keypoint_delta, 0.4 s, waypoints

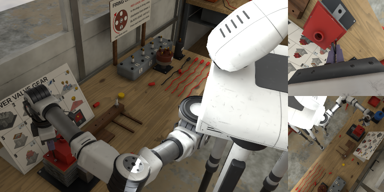R -289 748 595, 0 100 0, 38 0 -92, 4. Base. Camera 957, 3 64 76, 100 -5 0

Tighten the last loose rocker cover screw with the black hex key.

R500496500491501482511501518 B500500500
